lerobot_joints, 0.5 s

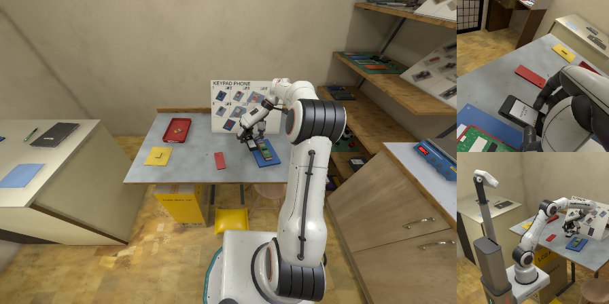R joints 3 37 75 -4 110 -149, 602 71 66, -14 -4 -99, -30 96 0, 20, tips 24 38 155, 24 95 156, 9 63 92, -14 60 82, -31 59 74. Torso joints 489. Base. Head 3 49. Camera 20 161 650, 65 3 -76, 5 -100 0
{"j1.pos": 3.5, "j2.pos": 36.5, "j3.pos": 75.3, "j4.pos": -4.1, "j5.pos": 109.9, "j6.pos": -149.5, "grip.pos": 15, "thumb_x.pos": 23.9, "thumb_y.pos": 37.8, "thumb_z.pos": 154.9, "index_x.pos": 24.0, "index_y.pos": 95.0, "index_z.pos": 156.2, "middle_x.pos": 9.2, "middle_y.pos": 62.9, "middle_z.pos": 91.6, "ring_x.pos": -14.1, "ring_y.pos": 59.7, "ring_z.pos": 81.5, "little_x.pos": -31.0, "little_y.pos": 58.7, "little_z.pos": 74.1, "t1.pos": 488.7, "forward.pos": 0.0, "left.pos": 0.0, "turn_left.pos": 0.0, "pan.pos": 3.0, "tilt.pos": 49.0}

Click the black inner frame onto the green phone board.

{"j1.pos": 10.1, "j2.pos": 37.7, "j3.pos": 76.1, "j4.pos": -8.5, "j5.pos": 112.4, "j6.pos": -156.6, "grip.pos": 4, "thumb_x.pos": 24.6, "thumb_y.pos": 46.9, "thumb_z.pos": 151.4, "index_x.pos": 25.2, "index_y.pos": 87.0, "index_z.pos": 153.8, "middle_x.pos": 9.2, "middle_y.pos": 64.1, "middle_z.pos": 90.0, "ring_x.pos": -14.1, "ring_y.pos": 60.8, "ring_z.pos": 79.3, "little_x.pos": -30.8, "little_y.pos": 59.3, "little_z.pos": 72.9, "t1.pos": 488.7, "forward.pos": 0.2, "left.pos": -0.2, "turn_left.pos": 0.0, "pan.pos": 3.0, "tilt.pos": 49.0}
